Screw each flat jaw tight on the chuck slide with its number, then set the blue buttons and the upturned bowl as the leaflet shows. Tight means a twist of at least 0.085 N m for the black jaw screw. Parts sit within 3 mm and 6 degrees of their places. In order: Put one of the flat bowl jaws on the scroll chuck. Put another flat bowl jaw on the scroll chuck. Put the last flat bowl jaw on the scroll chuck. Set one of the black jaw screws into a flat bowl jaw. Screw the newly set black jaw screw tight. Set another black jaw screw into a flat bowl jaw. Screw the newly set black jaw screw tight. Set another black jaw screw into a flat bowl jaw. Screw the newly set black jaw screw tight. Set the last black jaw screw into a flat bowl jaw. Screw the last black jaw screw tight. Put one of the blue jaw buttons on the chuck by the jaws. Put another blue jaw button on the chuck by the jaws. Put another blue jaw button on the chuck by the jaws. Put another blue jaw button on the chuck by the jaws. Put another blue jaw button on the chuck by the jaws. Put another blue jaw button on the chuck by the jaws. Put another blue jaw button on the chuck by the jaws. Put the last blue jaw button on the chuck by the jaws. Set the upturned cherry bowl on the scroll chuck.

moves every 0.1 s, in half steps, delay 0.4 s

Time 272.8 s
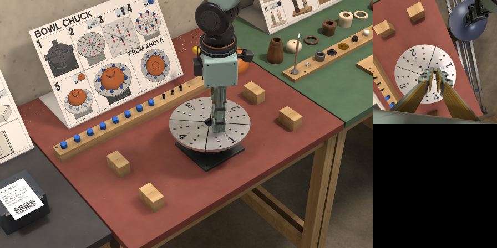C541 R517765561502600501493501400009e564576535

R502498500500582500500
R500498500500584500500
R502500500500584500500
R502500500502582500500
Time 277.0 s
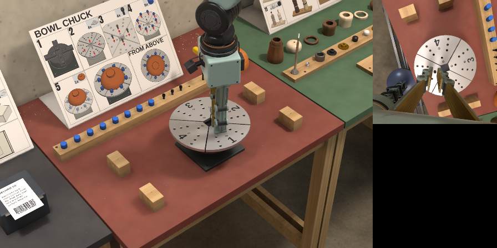C541 R518765561501600500465500594016e564576535

R500500500500416498500
R500500500498416500500
R500500500498416500500
R500500500500418500500
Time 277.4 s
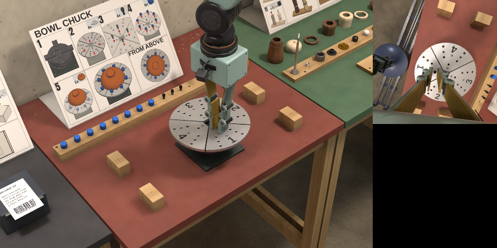C541 R518765561501600500417501556016e564576535

R500500500500418498500
R500500500500418498500
R500500500498416500500
R500500500498416500500
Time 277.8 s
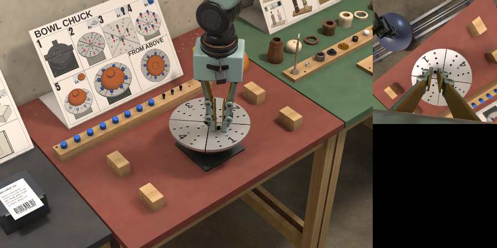C541 R517765561501600500400501498016e564576535

R500500500500416500500
R500500500500418498500
R500500500500418498500
R498500502500418500500
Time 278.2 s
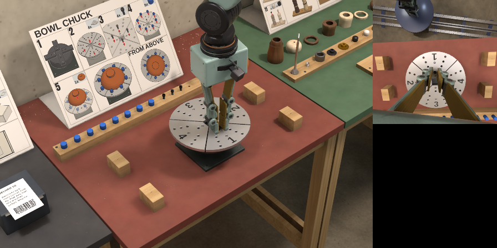C541 R517765561501600500419501441016e564576535

R500498500498416500500
R502498500498416498500
R500500500500418498500
R500500500500418500500
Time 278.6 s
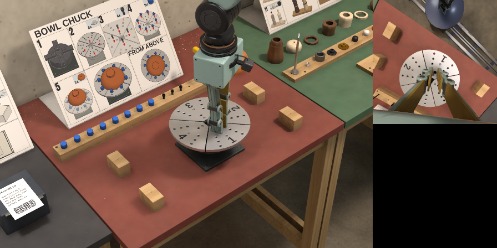C541 R517765561502600501468502405016e564576535

R500500500500416500500
R500500500498416500500
R498500498498416498500
R500500500500416500500
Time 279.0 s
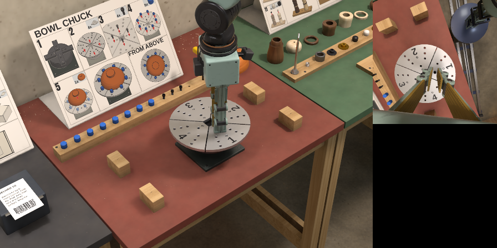C541 R517765561502600501529501404016e564576535

R500502500500416500500
R500500500500418500500
R500500500500418498500
R500500500500418498500
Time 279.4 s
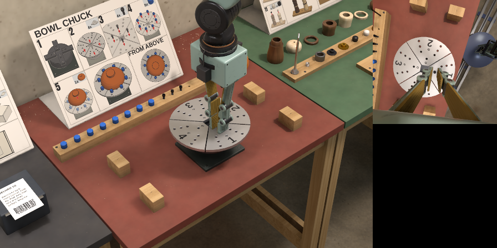C541 R517765561501600501579500439016e564576535

R500500500498416500500
R500500500498416500500
R500498500498416500500
R500500500500418500500
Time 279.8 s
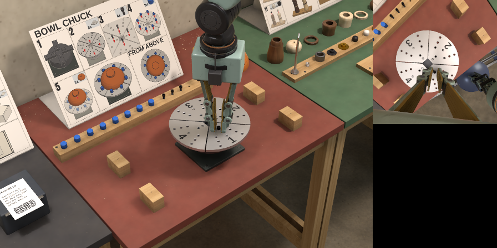C541 R517765560501600502600499496016e564576535

R500500502500418500500
R500500500500434498492
R500500500500466498500
R500500500500508500500
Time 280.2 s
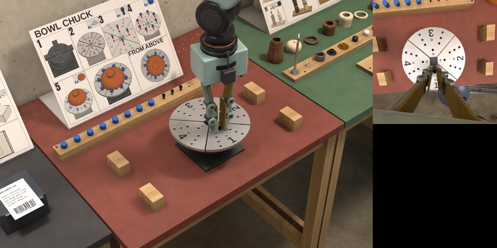C541 R517765560500600501584499554016e564576535

R502500500500550502500
R502500500500576502500
R500500500500584500500
R500500500500584500500
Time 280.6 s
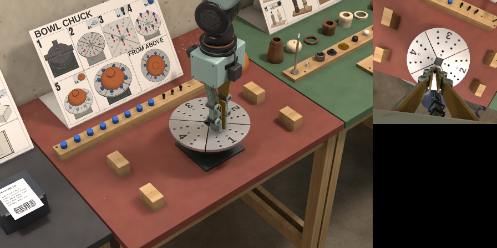C541 R517765560501600501567499575009e564576535

R502500502500584500500
R502500502502584500500
R500500500502582500500
R500502500502582500500
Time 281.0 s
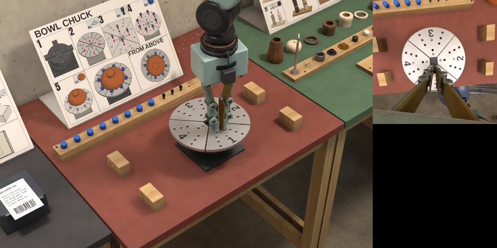C541 R517765560500600501597499526009e564576535

R500502500500584500500
R500500502500584500500
R502500502500584502500
R502500502502582502500
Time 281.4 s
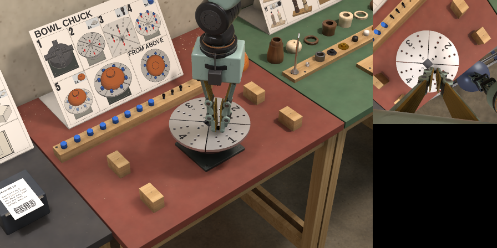C541 R517765560501600502594500466009e564576535

R502500500502582500500
R500502500500582500500
R500502500500584500500
R500502500500584500500
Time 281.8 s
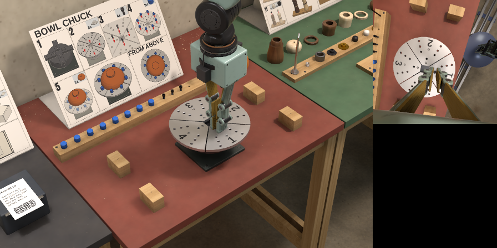C541 R517765561501600501557501418009e564576535

R500502500502584500500
R500502500502582502500
R500502500500582502500
R500502502500582500500
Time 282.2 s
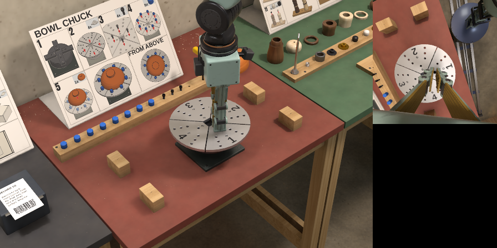C541 R517765561502600501499501400008e564576535

R500502502500584500500
R500502500502584500500
R500502500502584502500
R500502500500582500500
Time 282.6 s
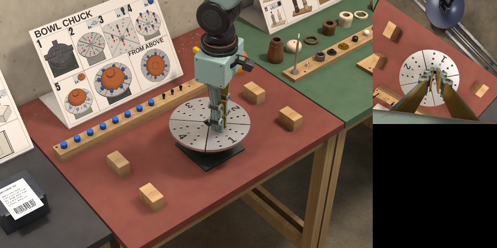C541 R517765561502600501442501419008e564576535

R500502502500582500500
R500502502500582500500
R502502502502584502500
R502502502502584502500
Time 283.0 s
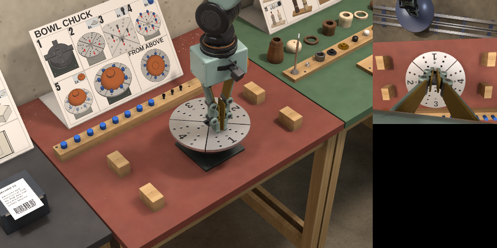C541 R517765561502600501406502467008e564576535

R502502502502584500500
R502502502500582500500
R502502500500582500500
R502502500502584500500
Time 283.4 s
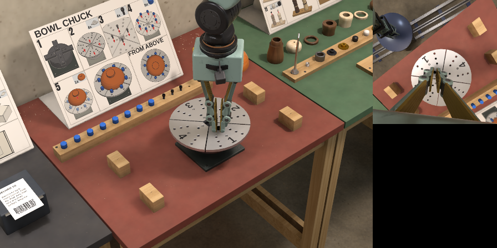C541 R517765561501600500404501527008e564576535

R502502500502582500500
R502502500500582500500
R502502500500582500500
R502502500500584500500
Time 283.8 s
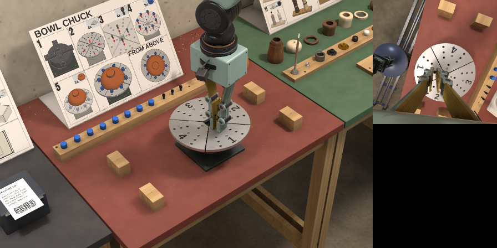C541 R517765561501600500437500578008e564576535

R502502500502584500500
R502502500502562500500
R502502498500528500500
hold
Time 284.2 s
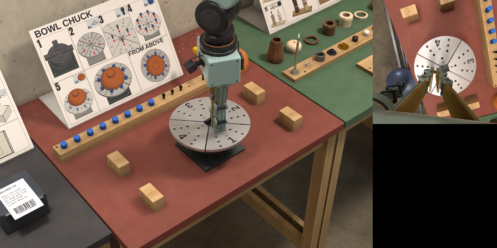C541 R517765561501600500493500600008e564576535

hold
R500500500500500500500
hold
hold
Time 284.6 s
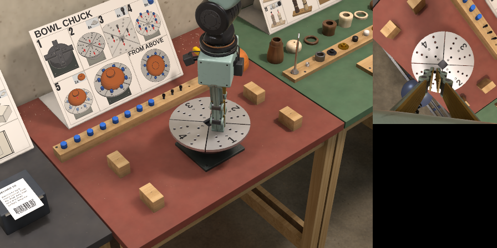C541 R517765561500600500522500598008e564576535

hold
R500500500500500500508
R500500500500498500500
R502502500
hold
R502502500500496498500
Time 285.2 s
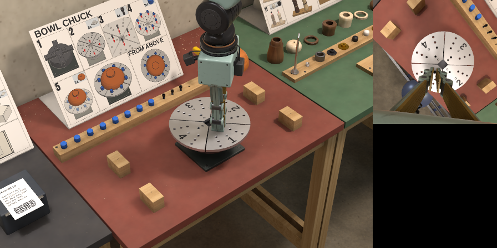C541 R517765561500600500522500598008e564576535

R500500500500468498500
R498500500500438500500
R500500500500420500500
R500498500500416500500
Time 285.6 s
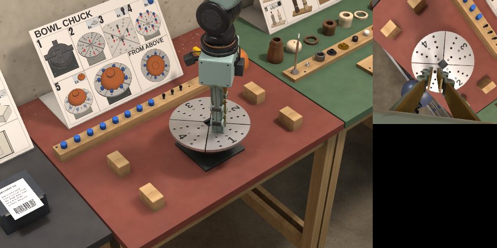C541 R518765561500600500521500598016e564576535

R500500500498416498500
R500500500498416498500
R500500500500418500500
R500500500500418500500
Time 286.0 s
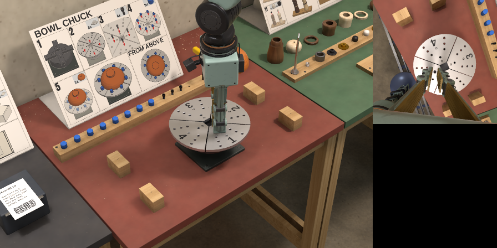C541 R518765561501600501476500597016e564576535

R500500500500418500500
R498500500498416498500
R500498500498416498500
R500500500500416500500
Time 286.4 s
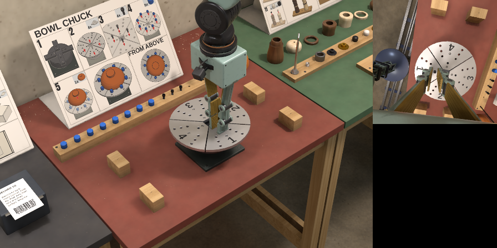C541 R518765561501600500424500565016e564576535

R502502500500418500500
R500500500500418500500
R498500502498418498500
R500500500498416498500
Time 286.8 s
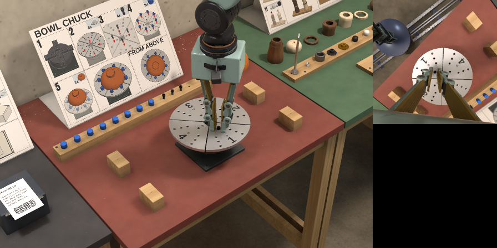C541 R517765561501600500400501509016e564576535

R500500500500416500500
R500500500500416500500
R500500500500416500500
R500500500500418498500
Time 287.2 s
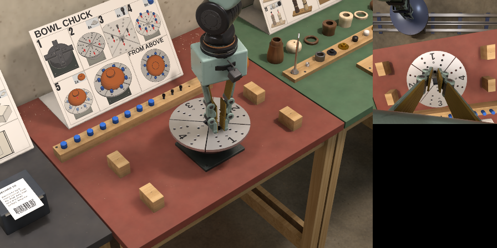C541 R517765561502600500413502451016e564576535

R502500500500418498500
R500500500498418500500
R500500500498416500500
R500500500500416500500
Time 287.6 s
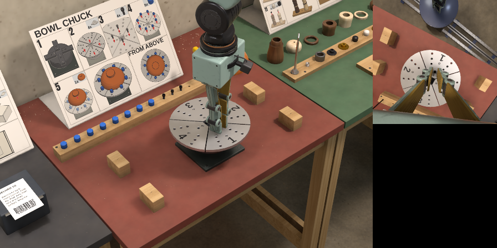C541 R517765561501600501458501409016e564576535

R500500500500418498500
R500500500500418498500
R500500500500416500500
R500500498498416500500
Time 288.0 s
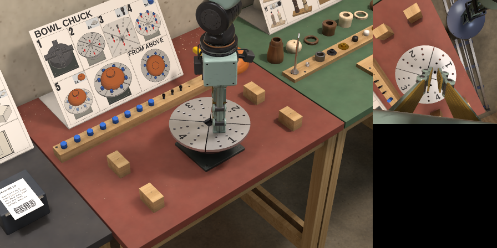C541 R517765561501600501518501402016e564576535

R500500500498418500500
R500502500500418498500
R502500500500418500500
R500500500500416500500
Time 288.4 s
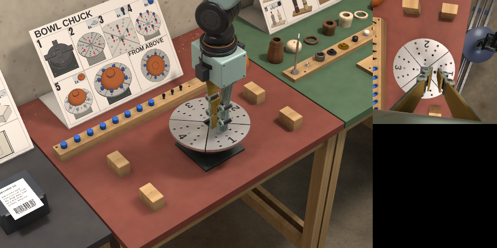C541 R517765561501600502571500430016e564576535

R500498500498416500500
R500500498500418498500
R500500500500418498500
R500500500500416500500
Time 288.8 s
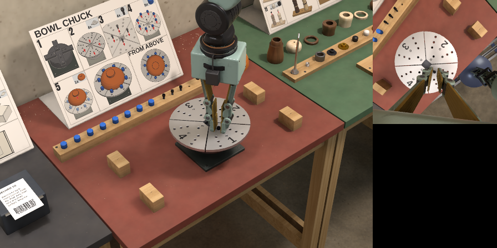C541 R517765560501600501599500484016e564576535

R500500502498416500500
R500502502498426500492
R500502500500458500500
R502500500500496500500
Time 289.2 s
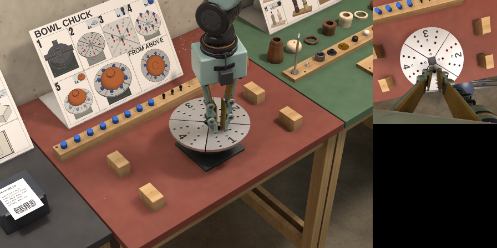C541 R517765560501600501590499544016e564576535

R502498498500538500500
R502498500500568500500
R502498500502584500500
R502498500500586500500
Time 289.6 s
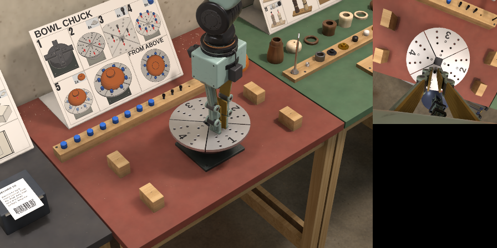C541 R518765560500600501564499577010e564576535

R502498500500586500500
R502498500500586500500
R502498500502586500500
R502498502500586500500
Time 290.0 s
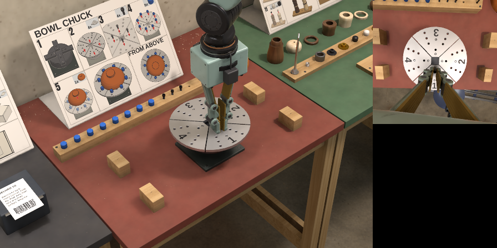C541 R517765560500600501592499539009e564576535

R502498500500584500500
R502498500500586500500
R502498500502586500500
R502498500502586500500
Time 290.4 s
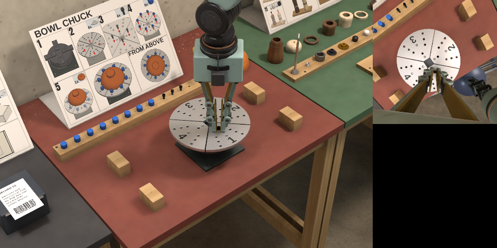C541 R517765560501600502598500478009e564576535

R502498500502584500500
R502498500500584500500
R502498500500584500500
R502498500500586500500
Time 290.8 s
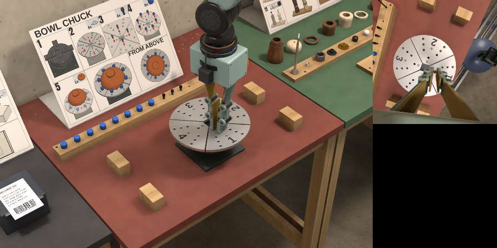C541 R517765561501600501567500426009e564576535

R502498500502586500500
R502498500502586500500
R502498500500586502500
R502498500500584502500
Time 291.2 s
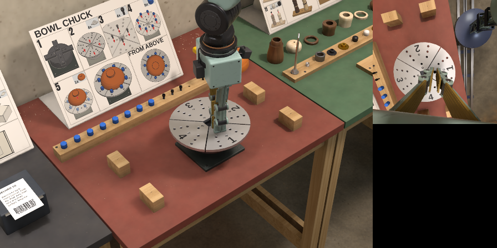C541 R517765561502600501513501401009e564576535

R502498500500584500500
R502498500500584498500
R500498500500584500500
R500496500502584500500
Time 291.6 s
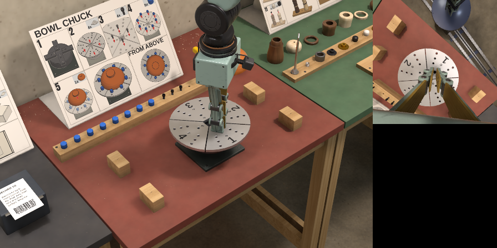C541 R517765561501600501452501412009e564576535

R500496500502582500500
R502498500500582502500
R502498502500584502500
R502498502500584500500
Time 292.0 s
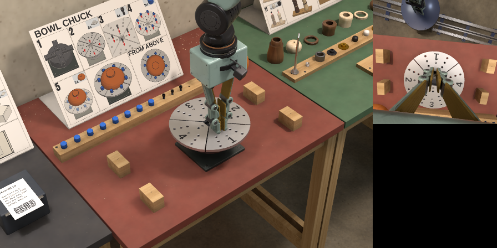C541 R517765561502600500410502456009e564576535

R502498502500582500500
R502498500502582500500
R502498500502584500500
R502498500502584500500
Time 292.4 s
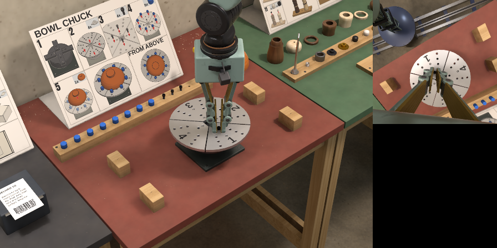C541 R517765561501600500401501516009e564576535

R502498500500582502500
R502498500500582500500
R502498502500582500500
R502498500502582500500
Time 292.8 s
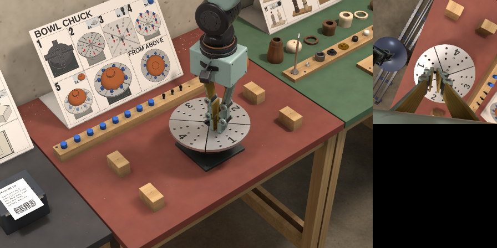C541 R517765561501600500428501570009e564576535

R504498499502584500500
R502498500500570500500
R502498500500538500500
R502498500500512500500
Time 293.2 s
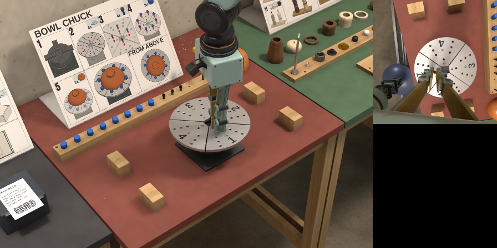C541 R518765561500600500481500598009e564576535

hold
hold
R502498500500498498507
hold
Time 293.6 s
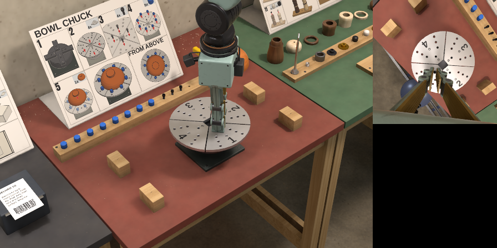C541 R518765561500600501521499598009e564576535

hold
hold
R500500500500486500500
R500500500500456500500
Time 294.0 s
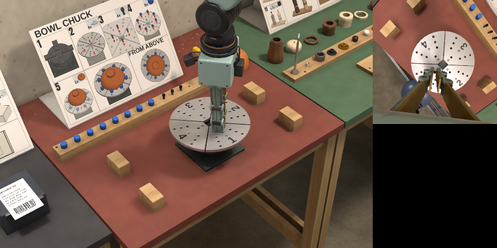C541 R518765561501600500521499598009e564576535

R500500498500428500500
R500500500500418500500
R500500500498416500500
R500500500498416498500
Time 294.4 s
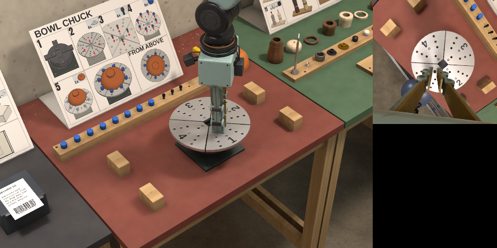C541 R518765561501600500514499599016e564576535

R500500500500416498500
R498500500500418500500
R500498500498418500500
R500500500498418498500
